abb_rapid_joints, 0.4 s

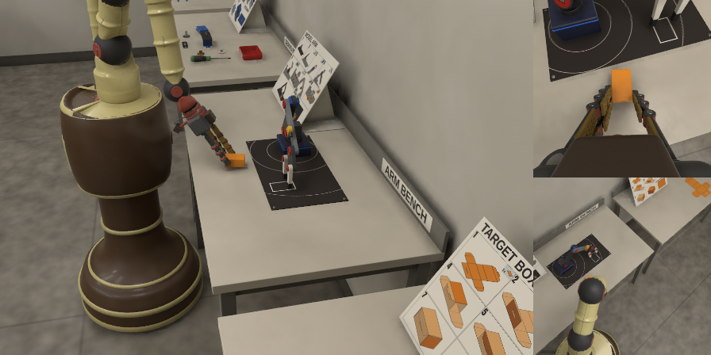R joints 58 20 21 129 -58 -25 16, 369 -349 41, 51 -13 -85, -24 -97 0, 39. Torso joints 214. Base. Camera 188 -1853 901, 18 83 -53, 98 -21 0
MoveAbsJ [57.9,19.9,20.9,129.0,-58.3,-25.2,16.2], vmax, fine, tool0;
g_MoveTo 38.7;
Set_torso [214.1];
Set_base [0.0,0.0,0.0];

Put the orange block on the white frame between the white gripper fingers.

MoveAbsJ [60.8,26.6,11.0,124.4,-77.4,-25.2,32.4], vmax, fine, tool0;
g_MoveTo 29.7;
